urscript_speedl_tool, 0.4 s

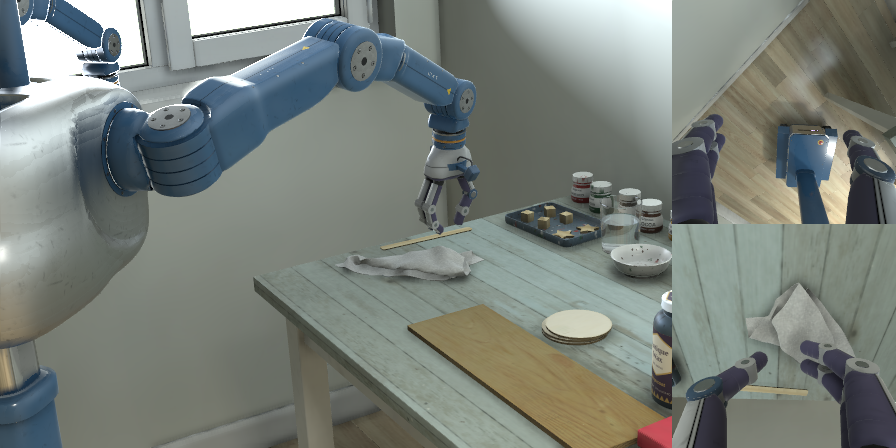R 152 670 1826, -5 100 8, -84 -1 -54, 36, tips 0 -27 146, 12 26 146, -12 26 146. L -484 572 2032, 0 100 0, 95 0 -31, 126, tips 0 75 145, 12 -74 147, -12 -74 147. Camera 759, -3 34 94, 100 8 0

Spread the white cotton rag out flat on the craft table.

speedl(in_tool([0.004, -0.001, 0.037, -0.06, -0.34, 0.54]), a=5) # right
rq_move(182) # right
set_thumb([0.000, 0.000, 0.000]) # right
set_index([0.000, 0.000, 0.000]) # right
set_middle([0.000, 0.000, 0.000]) # right
speedl(in_tool([0.000, 0.000, 0.000, 0.00, 0.00, 0.00]), a=5) # left
rq_move(0) # left
set_thumb([0.000, 0.000, 0.000]) # left
set_index([0.000, 0.000, 0.000]) # left
set_middle([0.000, 0.000, 0.000]) # left
